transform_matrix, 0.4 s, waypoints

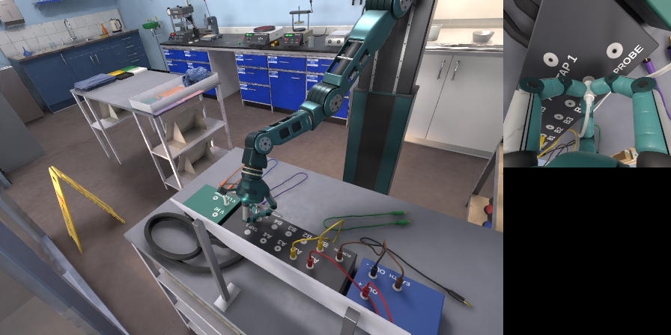R 637 -147 891, 0 6 -100, -100 -6 0, 7, tips 0 -10 136, 12 7 138, -10 6 137. Base. Camera 1043 224 1503, -59 -54 -60, -59 79 -12
matrix: 0.063 -0.998 -0.003 0.637 -0.996 -0.063 0.056 -0.147 -0.056 0.000 -0.998 0.891; gripper: 0.007; thumb: 0.000 -0.010 0.136; index: 0.012 0.007 0.138; middle: -0.010 0.006 0.137
base: 0.000 0.000 0.000

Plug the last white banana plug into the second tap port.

matrix: 0.064 -0.998 -0.004 0.637 -0.996 -0.064 0.055 -0.147 -0.055 0.001 -0.998 0.885; gripper: 0.000; thumb: 0.000 0.002 0.126; index: -0.009 -0.005 0.120; middle: 0.007 -0.004 0.121
